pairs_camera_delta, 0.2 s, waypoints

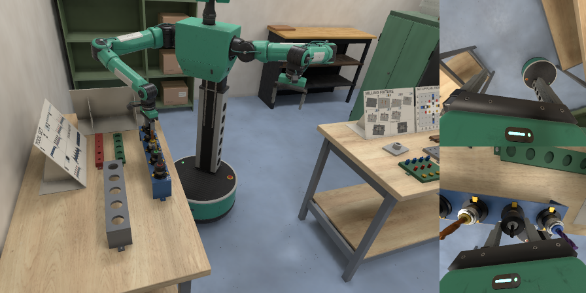R -361 -89 1513, -8 83 56, -60 -48 63, 49. L 295 -191 1290, -9 82 56, -93 -27 25, 110. Base. Camera 960, 9 -83 -56

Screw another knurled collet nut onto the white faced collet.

R: position x=-1 y=+1 z=+2 rotation rx=-1.8 ry=+21.9 rz=+14.9 grip=-10 | L: position x=+0 y=+0 z=+0 rotation rx=-0.1 ry=+0.0 rz=+0.0 | base forward=+0 left=+0 turn_left=+0.0
